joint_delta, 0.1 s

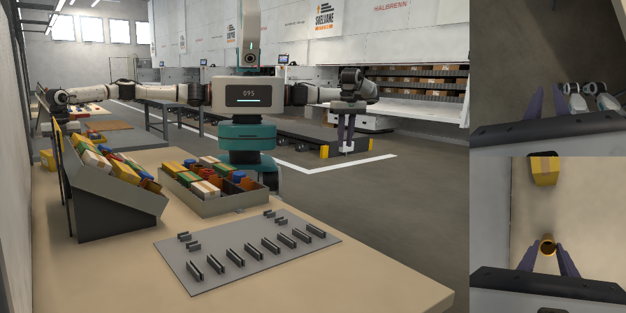R joints 115 80 -122 49 -82 87 -62, 364 -719 905, 0 0 -100, -50 87 0, 43. L joints 98 83 -80 122 101 -105 -132, 337 372 987, 0 0 -100, 12 -99 0, 24. Torso joints 329. Base. Camera 1594 -90 1259, -97 2 -25, 2 100 1

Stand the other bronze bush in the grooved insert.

R501500501500499502500490 B500500500
